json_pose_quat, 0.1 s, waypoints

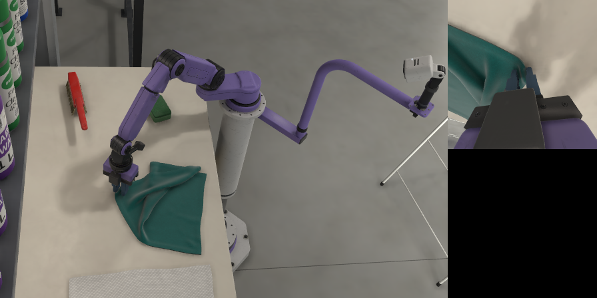R 527 -77 15, 0 0 -100, 25 -97 0, 19. Camera 1342 688 1597, -57 -30 -77, -60 79 13
{"arm": {"position": [0.527, -0.077, 0.015], "rotation": [0.002, -0.992, -0.123, -0.001], "gripper": 0.019}}

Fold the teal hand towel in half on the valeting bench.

{"arm": {"position": [0.527, -0.077, 0.013], "rotation": [0.001, -0.992, -0.124, -0.002]}}
